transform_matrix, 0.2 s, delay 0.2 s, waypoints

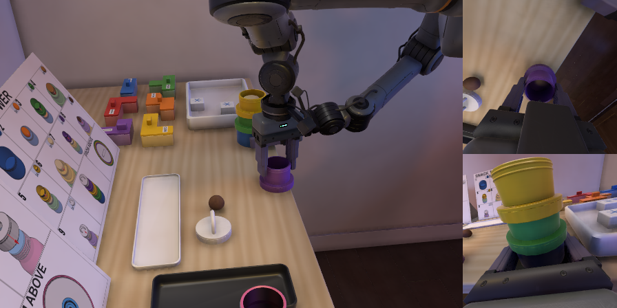R 480 -18 20, 86 51 -9, 51 -86 0, 81. L 366 151 45, 0 0 -100, -74 -67 0, 58. Base. Camera 156 955 557, 31 -81 -50, -94 -35 -3
right matrix: 0.076 0.509 0.857 0.480 0.045 -0.861 0.507 -0.018 0.996 -0.001 -0.088 0.020; gripper: 0.081
left matrix: 0.668 -0.744 0.002 0.366 -0.744 -0.668 0.002 0.151 0.000 -0.003 -1.000 0.045; gripper: 0.058
base: 0.000 0.000 0.000

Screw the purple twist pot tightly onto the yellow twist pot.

right matrix: 0.074 0.507 0.859 0.479 0.045 -0.862 0.505 -0.018 0.996 0.001 -0.087 0.020; gripper: 0.073
left matrix: 0.662 -0.750 0.004 0.366 -0.750 -0.662 0.000 0.151 0.003 -0.003 -1.000 0.049; gripper: 0.054
base: 0.000 0.001 0.001
